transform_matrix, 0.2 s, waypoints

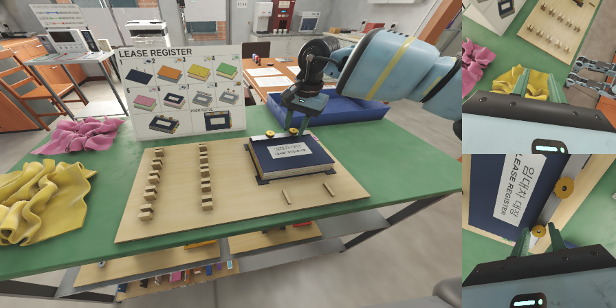R 623 -260 75, -1 0 -100, 72 69 -1, 37. L 476 397 223, 21 -57 -79, -93 -36 1, 36. Base. Head -7 44. Camera 232 -9 367, 71 -8 -70, -11 -99 0
right matrix: -0.691 0.723 -0.006 0.623 0.723 0.691 -0.005 -0.260 0.001 -0.008 -1.000 0.075; gripper: 0.037
left matrix: 0.290 -0.933 0.212 0.476 -0.736 -0.360 -0.573 0.397 0.611 0.010 -0.791 0.223; gripper: 0.036
base: 0.000 0.000 0.000
head: -0.114 0.770

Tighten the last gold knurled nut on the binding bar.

right matrix: -0.952 0.305 -0.004 0.623 0.305 0.952 0.001 -0.261 0.004 0.000 -1.000 0.074; gripper: 0.036
left matrix: 0.291 -0.933 0.212 0.476 -0.736 -0.360 -0.573 0.397 0.611 0.011 -0.792 0.222
